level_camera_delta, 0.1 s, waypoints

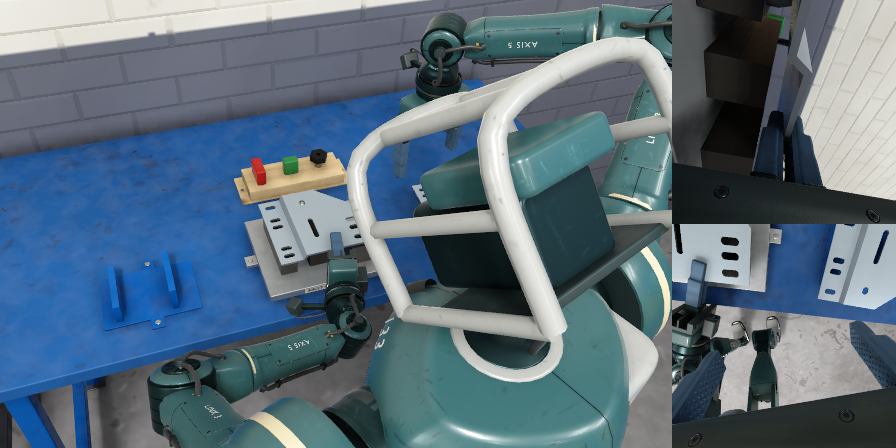R 171 651 839, 0 100 0, 78 0 63, 110. L 27 841 822, -10 -1 100, 1 -100 -1, 4. Base. Camera 920, 2 70 72, 100 -3 0

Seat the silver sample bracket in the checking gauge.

R500500499 L500515499502501500496
